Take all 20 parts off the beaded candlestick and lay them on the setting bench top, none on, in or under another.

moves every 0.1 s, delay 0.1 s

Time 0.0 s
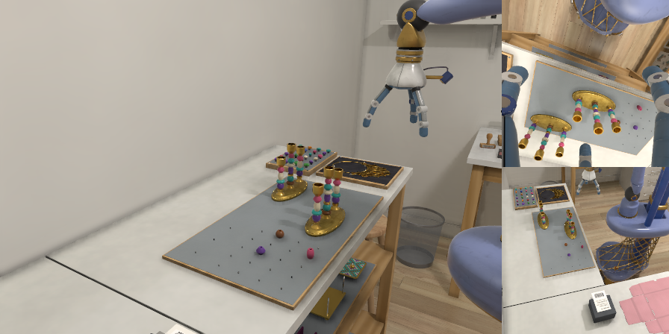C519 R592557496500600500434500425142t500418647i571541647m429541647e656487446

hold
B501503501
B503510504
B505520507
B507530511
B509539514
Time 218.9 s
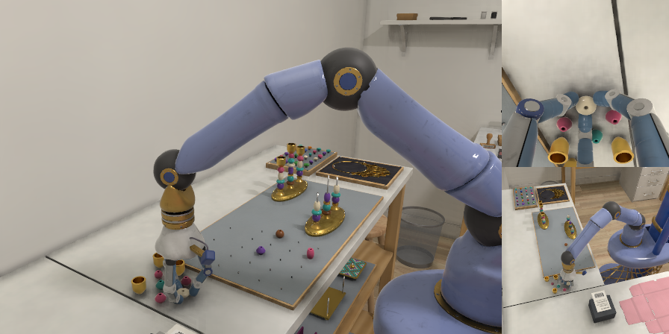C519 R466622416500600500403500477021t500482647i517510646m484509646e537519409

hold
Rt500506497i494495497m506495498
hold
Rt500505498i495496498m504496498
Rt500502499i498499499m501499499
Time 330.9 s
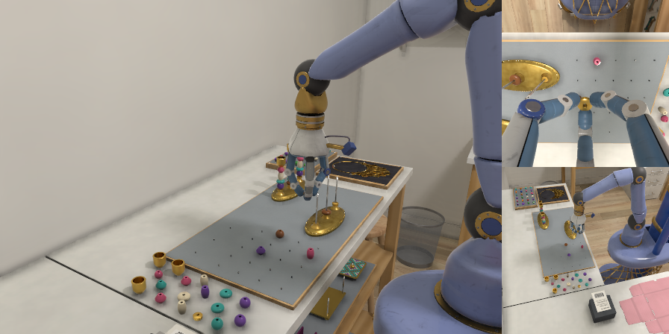C519 R529587457500600501412500452014t500484646i513507647m488507647e587490411

R478503451t500505497i494496496m506497497
R478504452
R478506452i494496497m506496497
R477509452t500505498
R477510452500499500500
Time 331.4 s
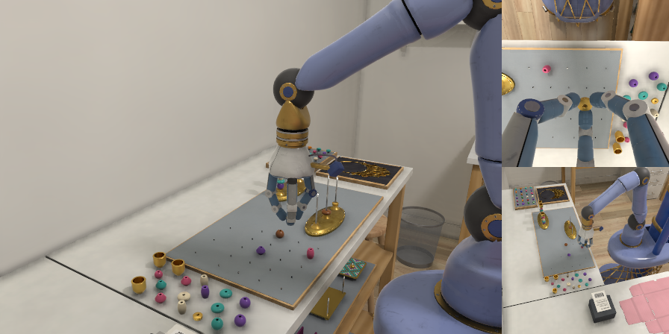C519 R518589430500600501412500452014t500484646i513507646m489507647e586489406

R478512453
R479513454
R479516455
R479519456
R482523461499499501500
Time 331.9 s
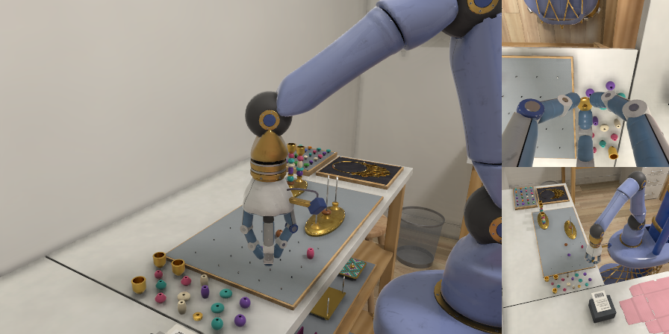C519 R506596404501600501413501451014t500484646i513507646m489507647e576492405

R484525467
R488526475
R492527483
R496524491
R498520496
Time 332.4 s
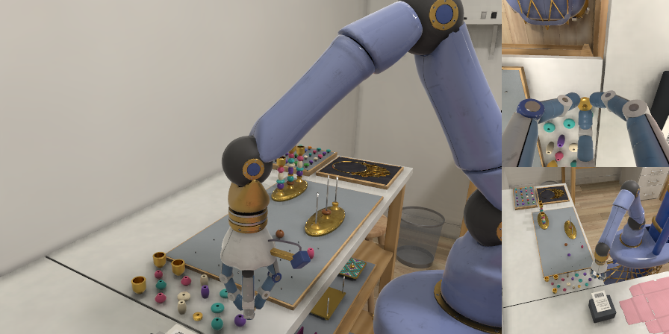C519 R499610388500600501413501451014t500484646i513507646m489507647e561498404

R500516499
R500515501t500504499i496498498m503497498
R501515501
R501514500
R500511500
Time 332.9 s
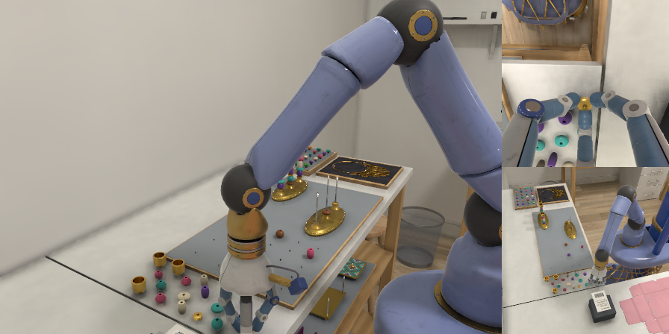C519 R498620387500600500413500451014t500484646i513507646m488507647e556501404

R500508500
hold
hold
hold
Rt500503499i497498499m503498499
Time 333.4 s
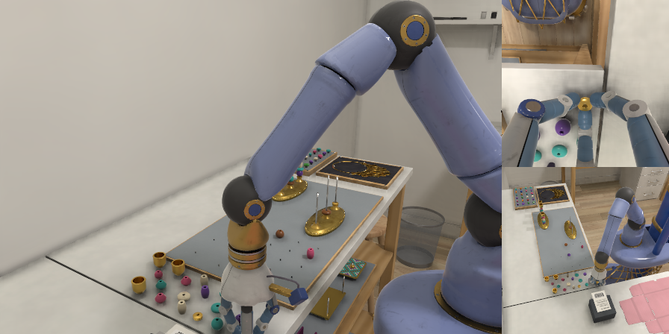C519 R498623387500600500413500451014t500484646i513507646m488507647e554503403

Rt500501500i499499500m501499500
R500500500t500499500i501500500m499500500
Rt500499500i501501500m499501500
Rt500498500i502501500m498501500
Rt500498500i502502500m497501500
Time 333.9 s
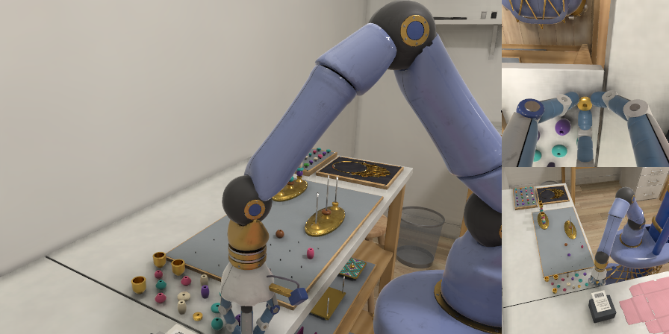C519 R498623387500600500413500451017t500482647i515508647m487507647e554503403

Rt500497500i503502500m497502500
hold
hold
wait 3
R500496500
R500492501
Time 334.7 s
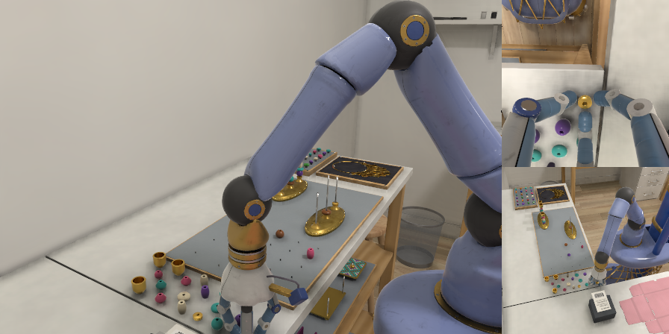C519 R498623387500600500413500451023t500479647i517510647m484509647e554503403

R500486501t500501500m498501500
R500482500
R501478501
R502476503
R505474509
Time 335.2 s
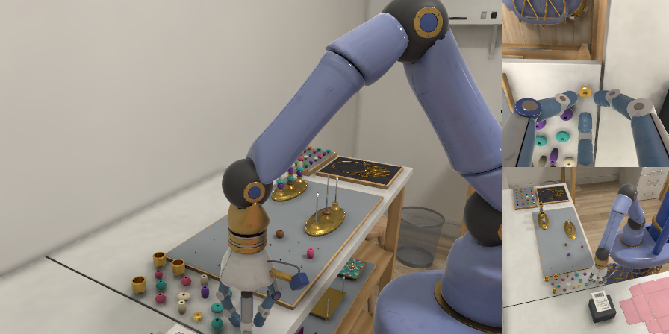C519 R498615387499600500413500451024t500480647i518510647m483510647e558499404

R508474516
R513474526
R517474534t500499500
R520476539
R522479541t500499500i501501500m499501500
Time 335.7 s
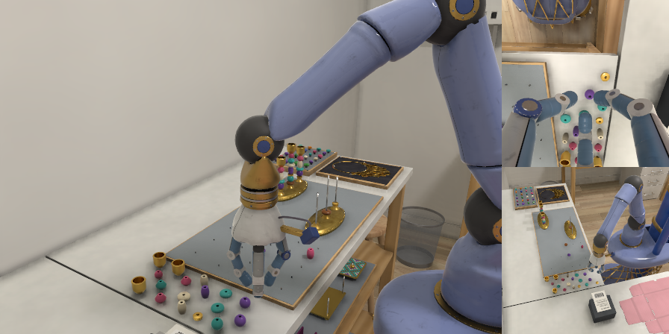C519 R504601398499600500413499451025t500480647i518510647m482510647e572493405

R523482544t500499500
R523484545500501499500t500499500i501501500
R522485546
R523486546t500499500i501500500m499500500
R523488546
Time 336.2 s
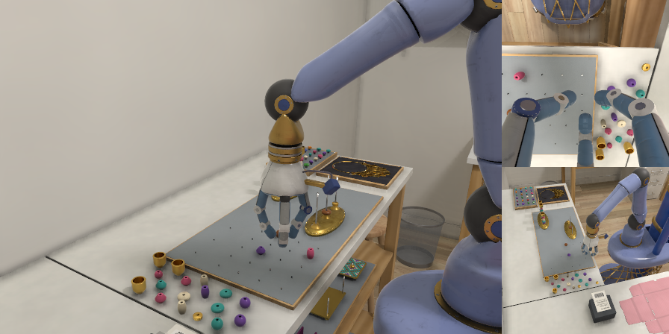C519 R515591422499600500413499451027t500479647i519511647m481511647e585489405

R523489546t500499500i501501500m499501500
R523490547
R523491548
R523492547
R523493547501501499500
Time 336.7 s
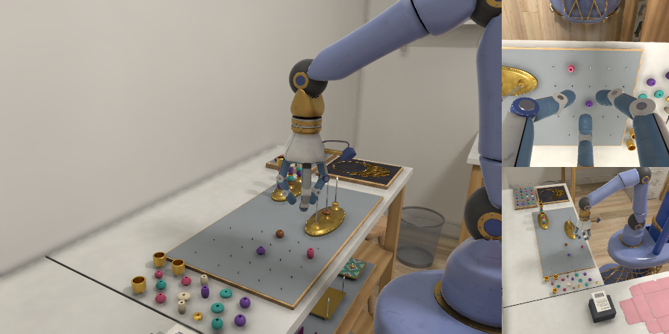C519 R528585447499600499413499451030t500477647i520512647m480512647e590489407

R523494547
R523496547
R524497547
R523498547
R523500547
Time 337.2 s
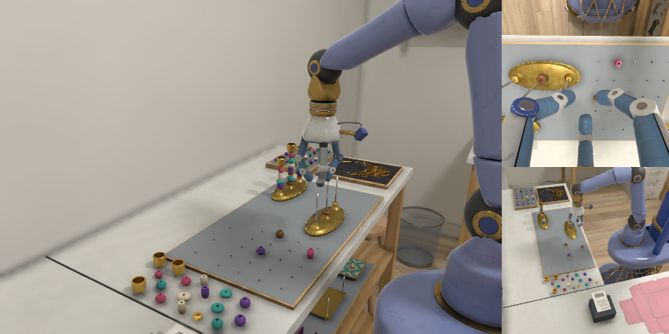C519 R540582473500600500412500452030t500477647i520512647m480512647e588490415

R523502547
R523505546
R522507543501501500500
R519509538
R516511531
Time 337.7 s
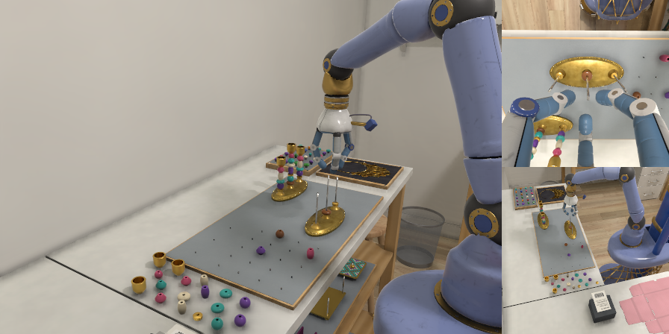C519 R552584498500600499412500452030t500477647i520512647m480512647e585495429

R512514523
R508517516
R504519508
R502521503
R500522500
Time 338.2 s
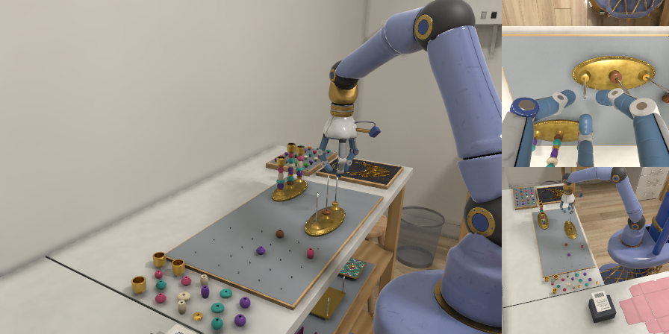C519 R558592509500600500412500453030t500477647i520512647m480512647e584500438

R500522500
R500522500
R500521500
R500522499
R500522499
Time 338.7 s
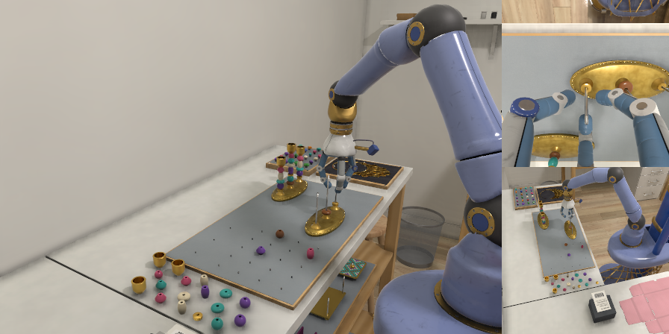C519 R558604509500600500412500453030t500477647i520512647m480512647e582503442

R500521500
R500519500
R500514500
R500509500
hold
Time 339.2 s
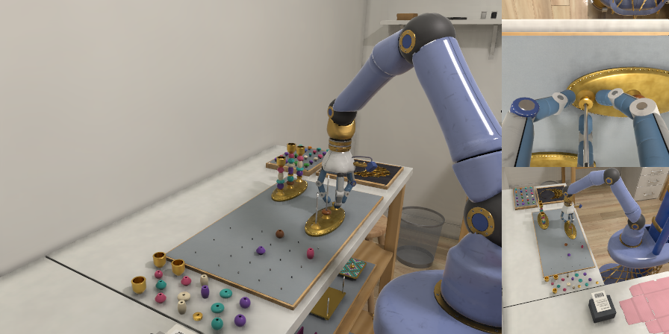C519 R558615509500600500412500453030t500477647i520512647m480512647e581506446

hold
Rt500503500i497498500m503498500
Rt500506500i495497500m505497500
hold
Rt500506500i495497500m505497500
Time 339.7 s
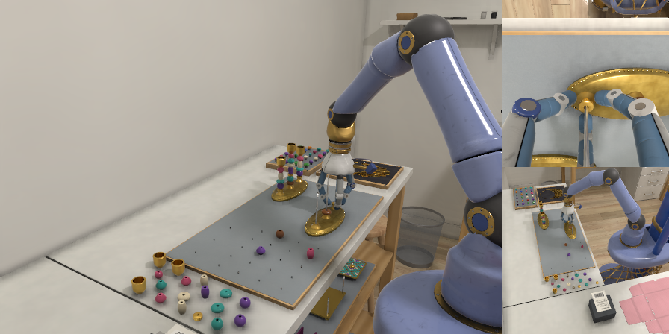C519 R558616509500600500412500453025t500480647i518511647m482510647e581506447

Rt500505500i495497500m505497500
Rt500506500i495497500m505497500
Rt500502499i497498498m503498498
Rt500505497i493496496m507496496
Rt500506496i492495495m508495495
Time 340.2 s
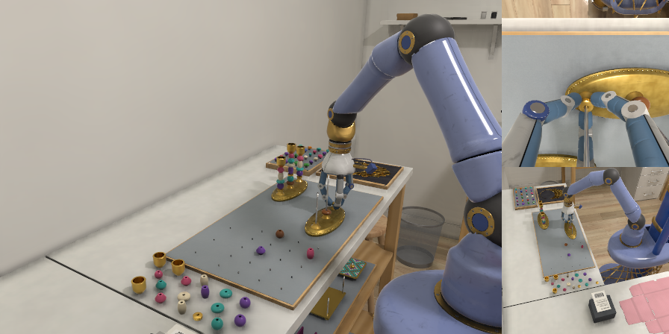C519 R558616509500600500412500453015t500486648i514508648m486508648e581506447

hold
hold
R500496500t500505498i493496496
R500492500
R500486500
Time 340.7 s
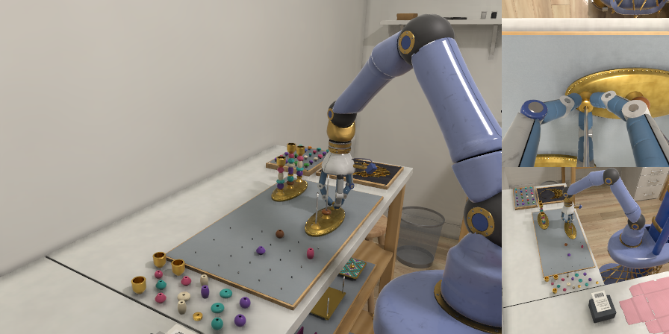C519 R558615509500600500412500453014t500486646i513507647m487508647e581506447

R499481500
R499478500
R500477500
R500477500
R500477500
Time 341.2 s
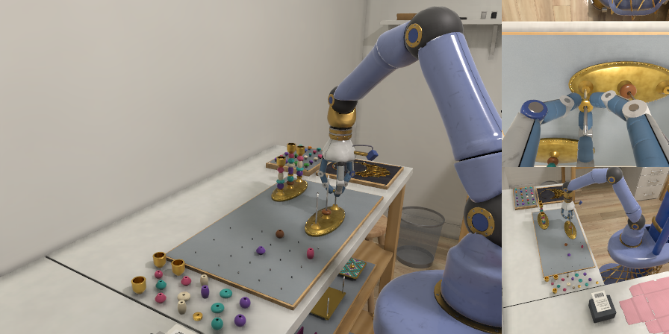C519 R558605509500600501412500453014t500486647i513507646m487508647e582503443

R500477500
R500477500t500506497i492498497m506496497
R500478500
R499479499
R497482494
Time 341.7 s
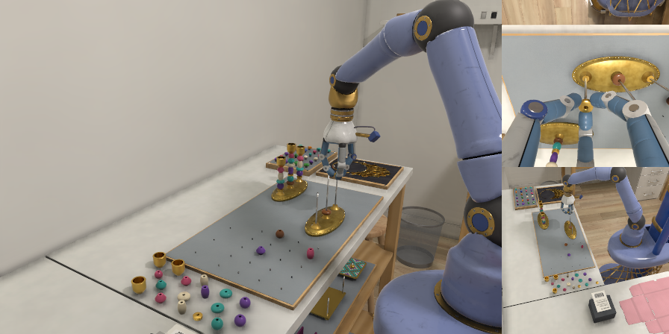C519 R558593509500600501412500453014t500486646i513508647m487508647e584500438

R494485487
R490488479
R487489472500501500500
R484492465
R481494459499502500500t500505498i493496496m507495496
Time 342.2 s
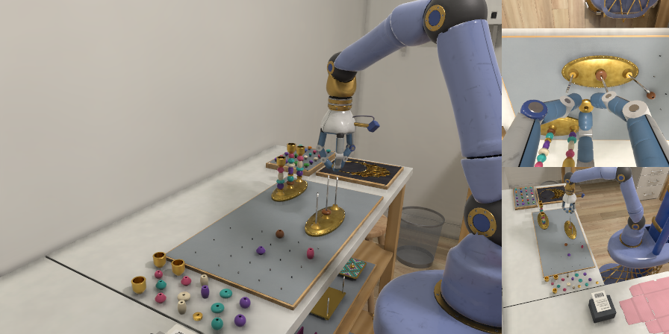C519 R553585501500600501412500453014t500486646i513508647m487508647e586495430

R478496455499503500500
R477498452499503500500
R477501451499503500500
R478502451499503500500
R477503452499503500500
